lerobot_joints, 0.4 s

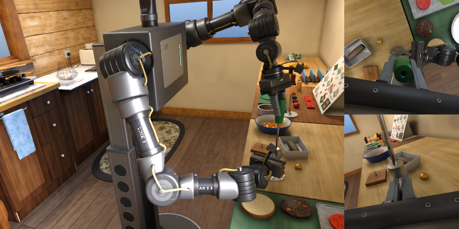R joints 18 16 -26 85 -48 5 -162, 529 -9 76, 34 93 -14, 94 -34 0, 5. L joints 110 3 -105 100 -65 1 -24, 525 -25 266, 25 -16 -95, -53 -85 0, 28. Torso joints 829. Base. Camera 493 -923 632, -35 85 -39, 93 35 -7
{"right_j1.pos": 18.0, "right_j2.pos": 16.1, "right_j3.pos": -25.7, "right_j4.pos": 84.5, "right_j5.pos": -48.2, "right_j6.pos": 5.4, "right_j7.pos": -162.2, "right_grip.pos": 5, "left_j1.pos": 109.8, "left_j2.pos": 2.7, "left_j3.pos": -105.1, "left_j4.pos": 100.1, "left_j5.pos": -65.1, "left_j6.pos": 1.1, "left_j7.pos": -23.6, "left_grip.pos": 26, "t1.pos": 829.4, "forward.pos": 0.0, "left.pos": 0.0, "turn_left.pos": 0.0}

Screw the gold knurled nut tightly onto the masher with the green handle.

{"right_j1.pos": 18.0, "right_j2.pos": 16.1, "right_j3.pos": -25.7, "right_j4.pos": 84.5, "right_j5.pos": -48.2, "right_j6.pos": 5.3, "right_j7.pos": -162.2, "right_grip.pos": 0, "left_j1.pos": 107.3, "left_j2.pos": 2.4, "left_j3.pos": -106.4, "left_j4.pos": 99.8, "left_j5.pos": -64.1, "left_j6.pos": -1.5, "left_j7.pos": -24.0, "left_grip.pos": 17, "t1.pos": 829.4, "forward.pos": 0.0, "left.pos": 0.0, "turn_left.pos": 0.0}
